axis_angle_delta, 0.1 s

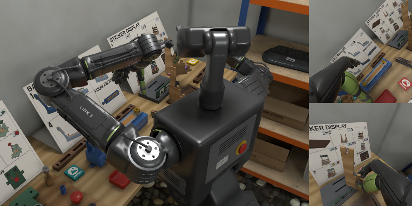R 556 -417 172, 27 38 -88, 75 -65 -5, 1, tips 16 38 125, 25 53 126, 7 55 125, -10 42 56, -22 42 51. L 361 -4 304, 0 0 -100, -100 0 0, 96, tips 15 12 123, 21 -106 124, 4 -106 125, -13 -107 122, -28 -104 102. Base. Camera -399 578 946, 59 -53 -60, -67 -74 0

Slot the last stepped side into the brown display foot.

right position: -1.6 -1.6 -0.2; rotation: -0.07 0.00 -1.00 9.0; gripper: 0.0; thumb: 0.4 2.0 -0.8; index: -0.4 -1.1 -0.5; middle: -0.1 -0.8 -0.4; ring: 0.0 0.0 0.1; little: 0.1 -0.1 0.1
left position: 0.0 0.0 0.0; rotation: -0.16 -0.98 0.08 0.1
base: 0.0 0.0 0.0
